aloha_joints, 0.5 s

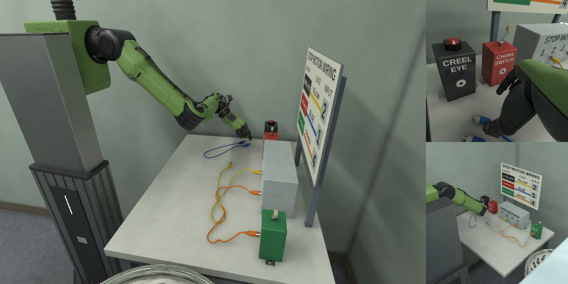R joints -5 46 94 -101 140, 359 -575 924, 29 -34 -89, -67 -74 7, 34, tips 15 15 124, 15 83 126, 7 44 74, -10 40 66. Torso joints 809. Base. Camera -659 -729 1406, 85 27 -45, 29 -96 -2
[-0.083, 0.807, 1.639, -1.758, 2.437, 0.35, 0.015, 0.015, 0.124, 0.015, 0.083, 0.126, 0.007, 0.044, 0.074, -0.010, 0.040, 0.066, 0.809, 0.000, 0.000, 0.000]

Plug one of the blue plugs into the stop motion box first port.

[-0.038, 0.762, 1.513, -1.643, 2.404, 0.15, 0.015, 0.027, 0.124, 0.015, 0.067, 0.125, 0.007, 0.044, 0.073, -0.010, 0.041, 0.066, 0.809, 0.000, 0.000, 0.000]
